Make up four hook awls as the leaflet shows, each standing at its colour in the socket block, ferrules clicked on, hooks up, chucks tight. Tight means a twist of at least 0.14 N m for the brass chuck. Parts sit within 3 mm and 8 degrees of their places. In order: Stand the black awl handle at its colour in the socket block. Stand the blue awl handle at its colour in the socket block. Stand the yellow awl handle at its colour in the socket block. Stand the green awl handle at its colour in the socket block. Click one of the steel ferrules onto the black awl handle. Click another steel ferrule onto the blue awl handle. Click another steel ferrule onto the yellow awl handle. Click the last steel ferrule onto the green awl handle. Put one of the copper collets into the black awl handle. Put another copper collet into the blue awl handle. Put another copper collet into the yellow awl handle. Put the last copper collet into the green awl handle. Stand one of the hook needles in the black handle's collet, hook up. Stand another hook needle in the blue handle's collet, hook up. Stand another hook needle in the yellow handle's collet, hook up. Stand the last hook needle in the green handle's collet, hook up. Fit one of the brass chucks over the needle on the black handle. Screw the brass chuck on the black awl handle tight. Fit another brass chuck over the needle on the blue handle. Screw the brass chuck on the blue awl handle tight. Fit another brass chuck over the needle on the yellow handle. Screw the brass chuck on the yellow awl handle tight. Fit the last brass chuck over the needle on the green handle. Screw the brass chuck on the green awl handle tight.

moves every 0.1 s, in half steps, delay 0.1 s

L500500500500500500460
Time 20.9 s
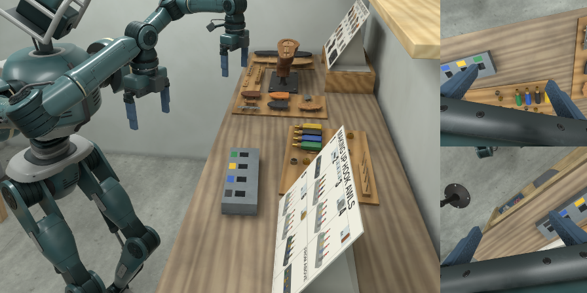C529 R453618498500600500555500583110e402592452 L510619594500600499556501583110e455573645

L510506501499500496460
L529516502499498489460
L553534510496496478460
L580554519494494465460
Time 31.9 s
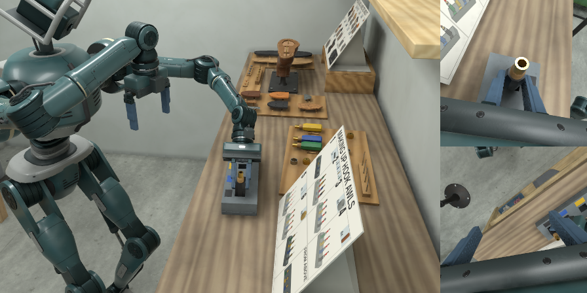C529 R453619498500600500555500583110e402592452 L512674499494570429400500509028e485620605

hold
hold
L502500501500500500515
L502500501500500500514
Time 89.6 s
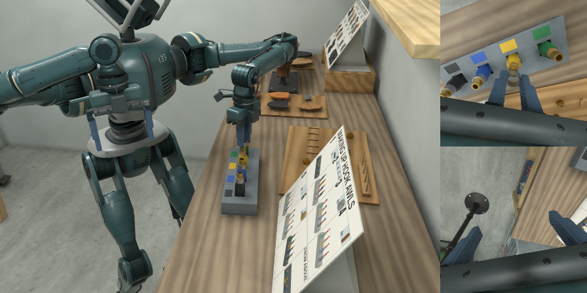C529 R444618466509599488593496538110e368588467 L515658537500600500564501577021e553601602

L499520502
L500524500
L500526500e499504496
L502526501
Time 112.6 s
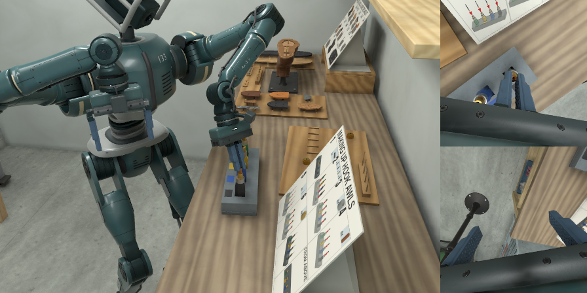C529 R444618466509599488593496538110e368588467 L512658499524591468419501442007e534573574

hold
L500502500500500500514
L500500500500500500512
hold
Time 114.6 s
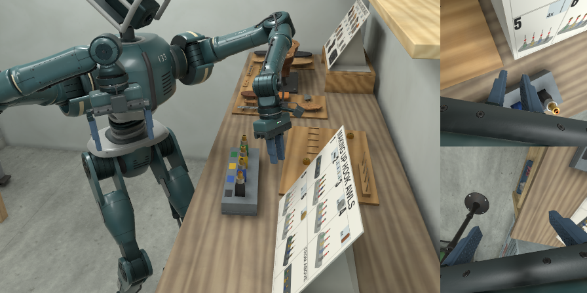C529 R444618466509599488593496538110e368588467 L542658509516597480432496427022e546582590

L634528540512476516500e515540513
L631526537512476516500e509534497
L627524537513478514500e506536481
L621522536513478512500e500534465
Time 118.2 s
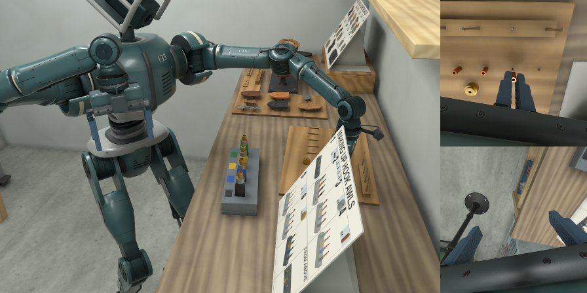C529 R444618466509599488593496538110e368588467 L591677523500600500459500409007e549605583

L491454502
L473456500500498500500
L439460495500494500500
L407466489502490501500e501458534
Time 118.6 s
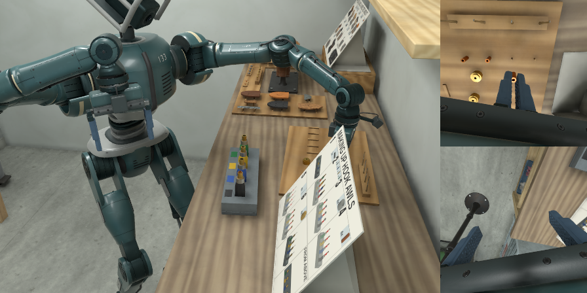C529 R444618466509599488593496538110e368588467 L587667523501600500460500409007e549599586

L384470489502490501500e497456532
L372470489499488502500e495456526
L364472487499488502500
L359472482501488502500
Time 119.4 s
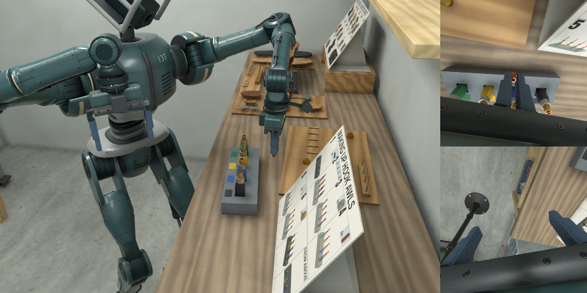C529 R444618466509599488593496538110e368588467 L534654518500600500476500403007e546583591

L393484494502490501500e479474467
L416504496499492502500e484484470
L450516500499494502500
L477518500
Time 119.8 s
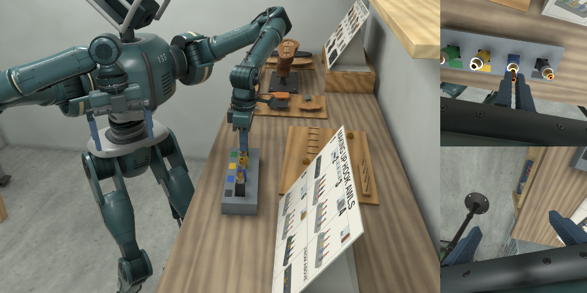C529 R444618466509599488593496538110e368588467 L513652518500600500483500402007e542577585

L494512500
hold
hold
L508504500506500485500
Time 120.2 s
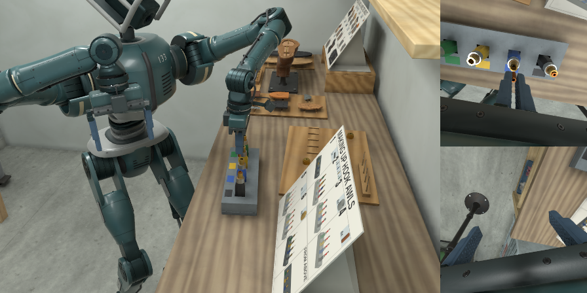C529 R444618466509599488593496538110e368588467 L512654518500600501483501401007e541577583

L515508500513500470500
L508510500515500463500
L502510501513500464500
L498510499509500476500
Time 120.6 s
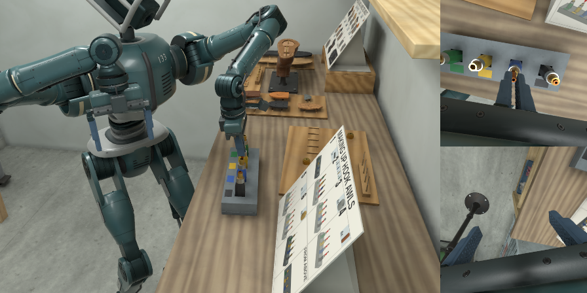C529 R444618466509599488593496538110e368588467 L514656518520598509485512402007e536574576

L498508499e483492480
L496506499
L494504500499500504500
L498506499493500517500
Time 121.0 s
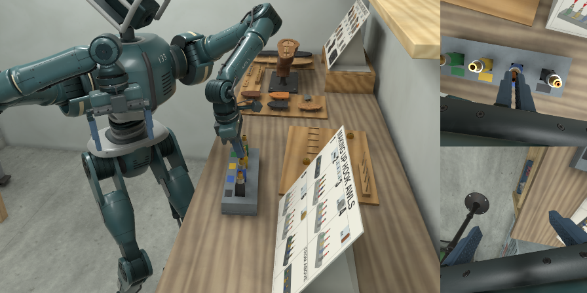C529 R444618466509599488593496538110e368588467 L513657518527596511486515402007e532572571

L504506501487500530500
L507506504485500537500
L505502504485500535500
L503500503491500522500
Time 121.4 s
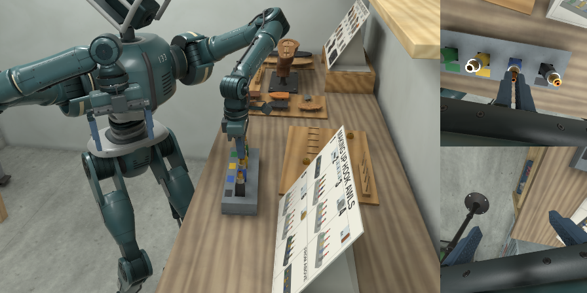C529 R444618466509599488593496538110e368588467 L514658518507600503484504401007e539576579

hold
L500500500
L500500500500500500500
L500502500
L500504500
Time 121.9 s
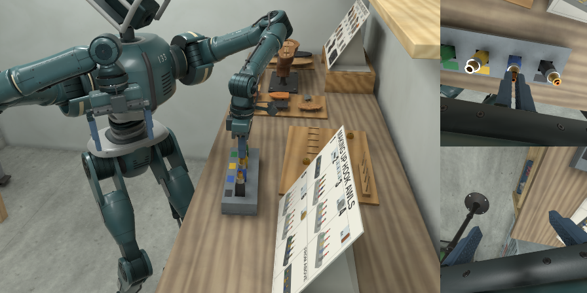C529 R443618466509599488593496538110e368588467 L514658518500600501483501401007e542580584

L500508500
L500508500
L498508499
hold
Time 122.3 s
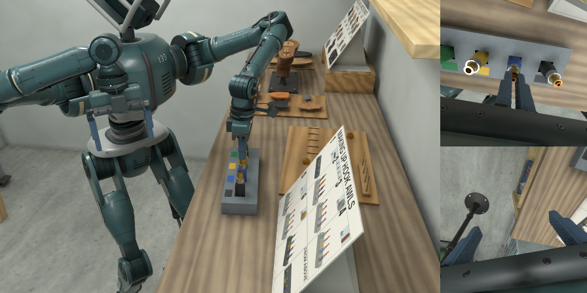C529 R444618466509599488593496538110e368588467 L514659518500600501484501401007e543580583

L500502500500500500514
L500500500500500500512
hold
hold
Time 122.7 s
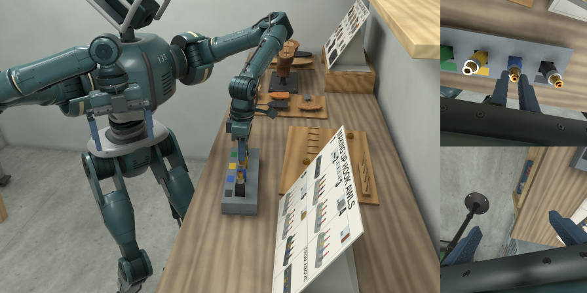C529 R444618466509599488593496538110e368588467 L514660518500600501484501401020e543580583

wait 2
L501490498e496490501
L504480499500500500506e496486505
L516474503500498500500e502490515
L537478509500492500500e507496527
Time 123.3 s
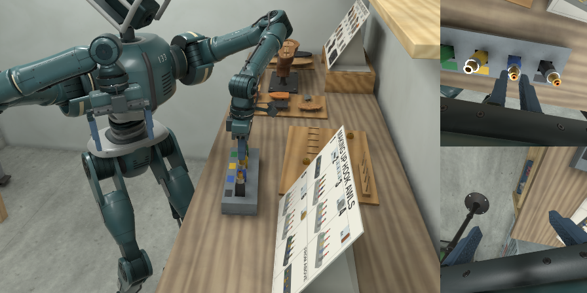C529 R444618466509599488593496538110e368588467 L514658518500600501483501401020e542579583

L574494518500486500497e515508542
L607510527500480500500e522522552
L624520530500478500500e527536556
L628522532500476500500e527546552
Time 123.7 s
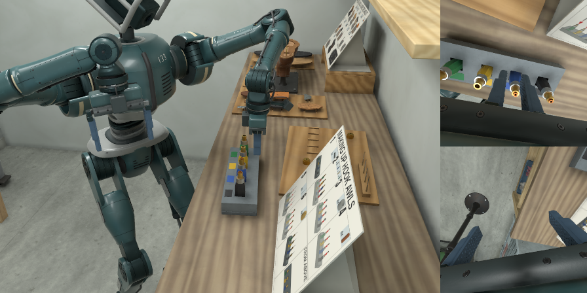C529 R443618466509599488593496538110e368588467 L528656521500600501493501400022e545581591

L630522532500476500500
L632520533501476498500
L633520531501476498500
L631520528501476498500
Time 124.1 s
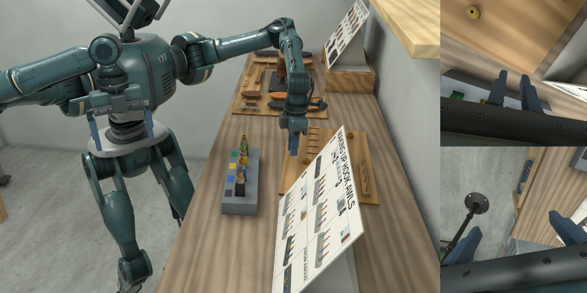C529 R444618466509599488593496538110e368588467 L556661527499600501510501400022e550589600

L634522527500476500500
L628524525500478500500
L606528521501480498500
L575532514499484498500
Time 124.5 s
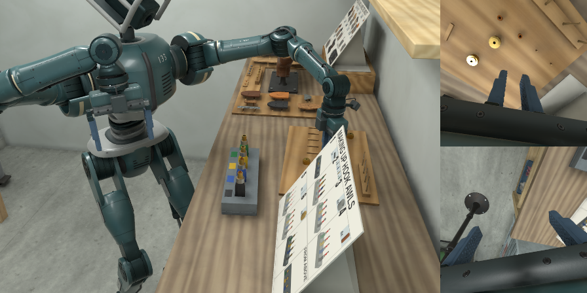C529 R444618466509599488593496538110e368588467 L583665533498600501527501404022e552596599

L540530506499490498500
L515522500
L503512497
hold
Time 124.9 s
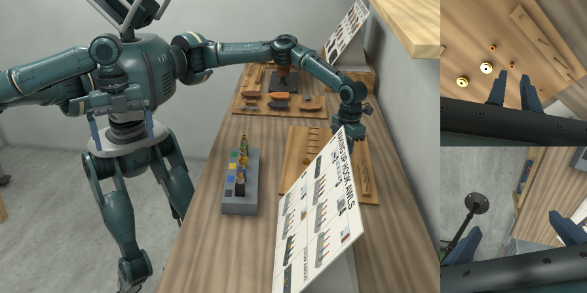C529 R444618466509599488593496538110e368588467 L594671535499600501535501406022e552601595

hold
hold
L499510502
L498524506
L497540510
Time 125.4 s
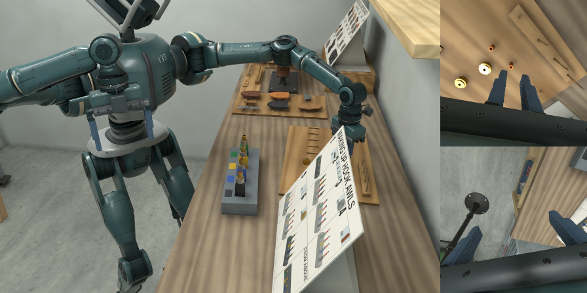C529 R444618466509599488593496538110e368588467 L594672534500600500534500406022e552602595

L497546510500498500500
L497540503
L498528499
L501514498
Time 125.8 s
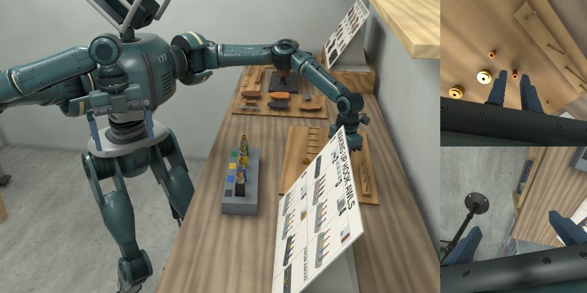C529 R444618466509599488593496538110e368588467 L593681536499600500535501406022e552606596

hold
L500500500
L498500499500500500478
L500500500
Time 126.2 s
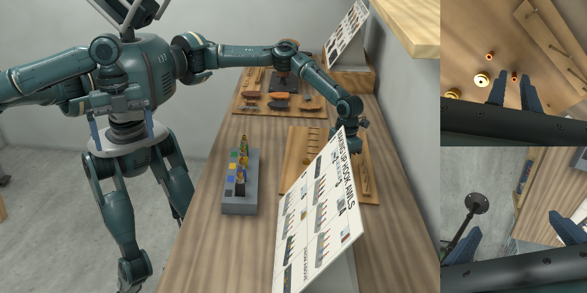C529 R444618466509599488593496538110e368588467 L593683536500600500535501406022e552607595

hold
hold
hold
hold
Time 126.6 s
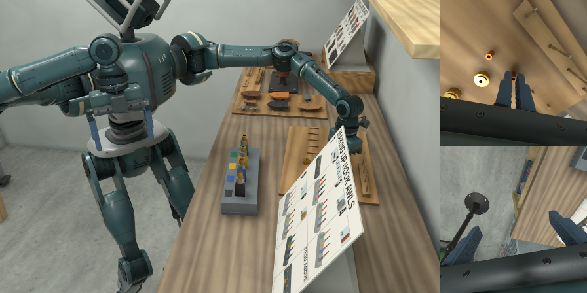C529 R444618466509599488593496538110e368588467 L593683536500600500535500406008e552607595

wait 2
L500494500
L500486500
L500472500e500482500
L502460501e499478504
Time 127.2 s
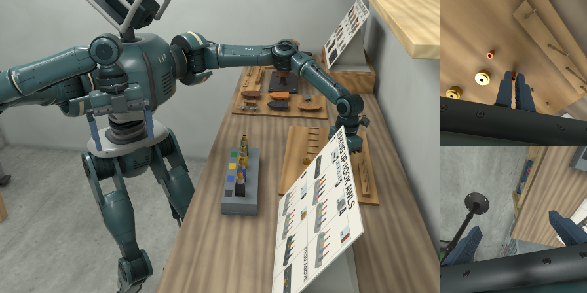C529 R444618466509599488593496538110e368588467 L593681536500600500535500406007e552606596

L500454500e499476504
L498454501
L487454500
L471456498500496500500
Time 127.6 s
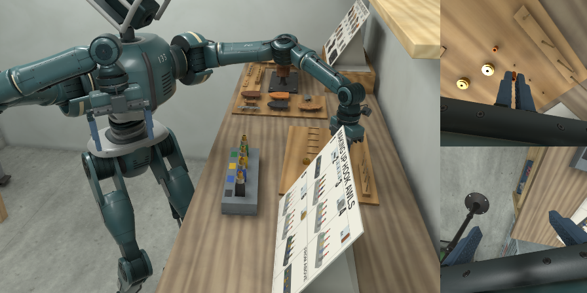C529 R444618466509599488593496538110e368588467 L593671536500600500535500406007e552601597

L436460498502488501500
L402466498502482501500
L378468495500478500500e495468544
L366470494499476502500e494470536
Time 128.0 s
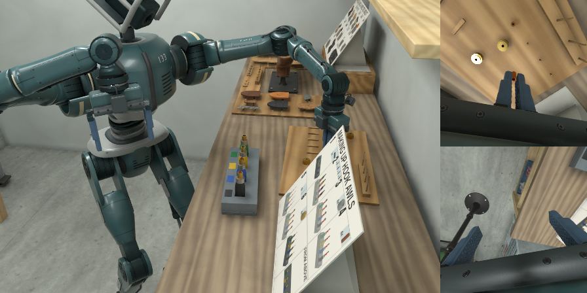C529 R444618466509599488593496538110e368588467 L578663536500600501544501410007e552596604

L366470496499474502500e493472523
L367472498501474502500e493474517
L368472496501476502500e492472500
L366474494501476502500e491470487
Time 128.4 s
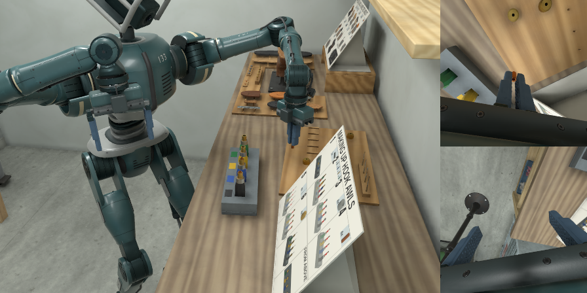C529 R444618466509599488593496538110e368588467 L550657536500600500559500420007e551590610

L361474490499474502500e490466472
L363476491499476502500e487464461
L385486495501480502500
L415500498501482502500
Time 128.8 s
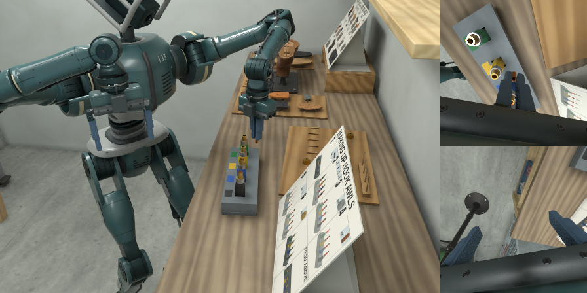C529 R444618466509599488593496538110e368588467 L522652535500600500572500431007e548583605

L452512499499488502500
L481518501
L496514501
hold
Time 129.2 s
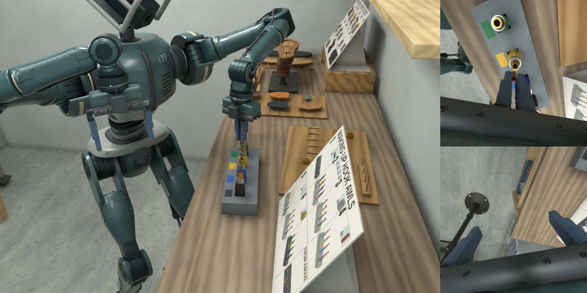C529 R444618466509599488593496538110e368588467 L514654535499600500577501436007e547581600

hold
hold
L507502504517498499500
L512506508533498495500
L509510505540500493500
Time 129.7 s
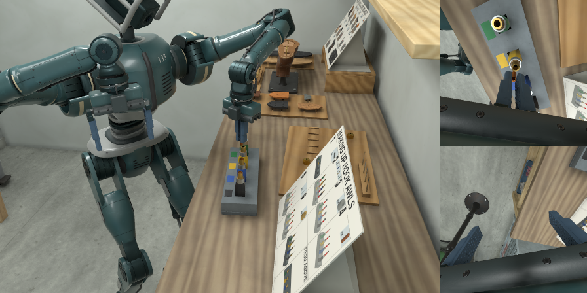C529 R444618466509599488593496538110e368588467 L514655536500600504577503436007e547581598

L504510501537502494500
L500508500524500497500
L499508498
L499506498e496496493
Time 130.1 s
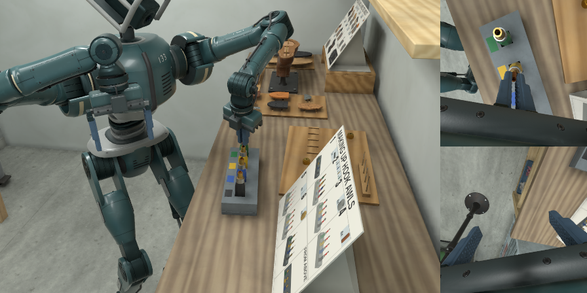C529 R444618466509599488593496538110e368588467 L515656536504596529577515439007e543580585

L501506496498500501500
L500504500485500502500
L501502504470500504500
L502500509459500505500
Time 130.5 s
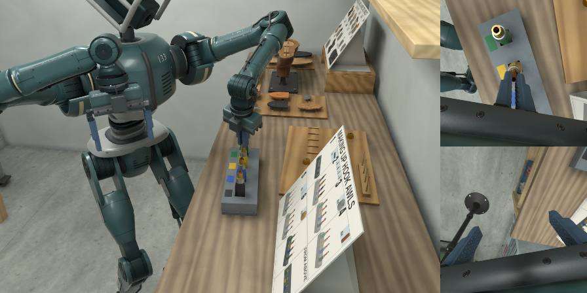C529 R444618466509599488593496538110e368588467 L515658536503597525577513438007e544580586

L502500509460500507500
L501500504476500505500
hold
hold
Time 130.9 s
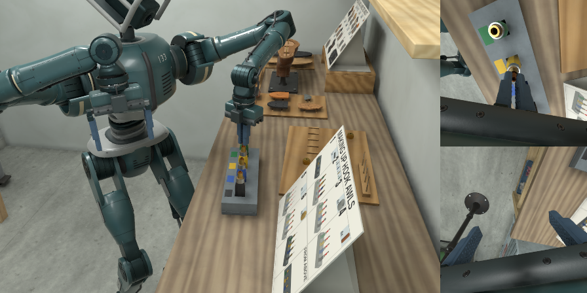C529 R444618466509599488593496538110e368588467 L516658537499600500577501437007e548583602

hold
L499504502
L499508502
L500510500
